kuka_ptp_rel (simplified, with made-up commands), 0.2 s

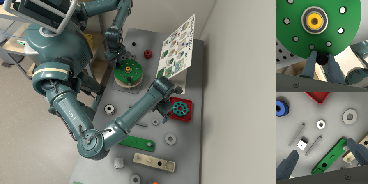R joints 102 60 -89 98 -83 101 6, 462 -319 181, 0 0 -100, 54 -84 0, 106. L joints 96 18 -87 124 97 -91 -124, 283 12 128, 0 0 -100, -78 -63 0, 23. Torso joints 372. Base. Camera 330 -622 883, 7 50 -86, 100 -8 3

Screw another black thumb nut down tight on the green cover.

L: PTP_REL {A1 -0.72, A2 -0.01, A3 0.55, A4 0.00, A5 -0.37, A6 -0.58, A7 -23.69}
L: GRIP(17.5)
